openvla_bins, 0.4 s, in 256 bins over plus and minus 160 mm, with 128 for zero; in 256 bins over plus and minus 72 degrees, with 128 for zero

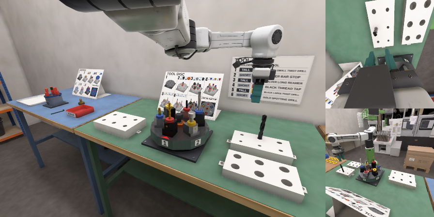R 378 -42 610, 4 93 35, -46 33 -82, 31. Base. Camera 415, -4 -93 -36

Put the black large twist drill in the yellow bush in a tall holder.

159 159 130 128 126 127 85 128 128 128
